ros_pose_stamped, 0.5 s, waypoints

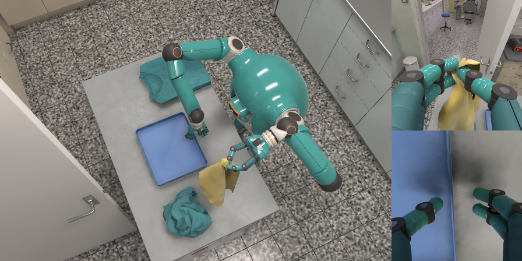R 371 -35 35, 0 0 -100, -99 10 0, 37, tips 0 -26 146, 12 28 147, -12 28 147. L 440 317 581, 96 -1 -26, -1 -100 0, 0, tips 0 8 146, 12 -6 148, -12 -6 147. Base. Camera 737 611 1794, -20 -35 -92, -86 51 -1
right_pose: {position: {x: 0.3709, y: -0.0353, z: 0.0355}, orientation: {x: -0.670, y: 0.742, z: 0.000, w: 0.001}}
right_gripper: {position: 0.0373}
right_thumb: {thumb_x: 0.0000, thumb_y: -0.0262, thumb_z: 0.1459}
right_index: {index_x: 0.0115, index_y: 0.0283, index_z: 0.1466}
right_middle: {middle_x: -0.0115, middle_y: 0.0281, middle_z: 0.1468}
left_pose: {position: {x: 0.4403, y: 0.3168, z: 0.5809}, orientation: {x: 0.794, y: -0.002, z: 0.607, w: 0.004}}
left_gripper: {position: 0.0000}
left_thumb: {thumb_x: 0.0000, thumb_y: 0.0079, thumb_z: 0.1462}
left_index: {index_x: 0.0115, index_y: -0.0057, index_z: 0.1476}
left_middle: {middle_x: -0.0115, middle_y: -0.0056, middle_z: 0.1467}
base: {forward: 0.0000, left: 0.0000, turn_left: 0.000}

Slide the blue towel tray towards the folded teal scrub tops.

right_pose: {position: {x: 0.3712, y: -0.0361, z: 0.0198}, orientation: {x: -0.672, y: 0.740, z: 0.000, w: 0.001}}
right_gripper: {position: 0.0368}
right_thumb: {thumb_x: 0.0000, thumb_y: -0.0273, thumb_z: 0.1449}
right_index: {index_x: 0.0115, index_y: 0.0260, index_z: 0.1467}
right_middle: {middle_x: -0.0115, middle_y: 0.0260, middle_z: 0.1468}
left_pose: {position: {x: 0.4403, y: 0.3165, z: 0.5811}, orientation: {x: 0.795, y: -0.003, z: 0.607, w: 0.005}}
left_gripper: {position: 0.0005}
left_thumb: {thumb_x: 0.0000, thumb_y: -0.0108, thumb_z: 0.1361}
left_index: {index_x: 0.0115, index_y: 0.0096, index_z: 0.1401}
left_middle: {middle_x: -0.0115, middle_y: 0.0077, middle_z: 0.1405}
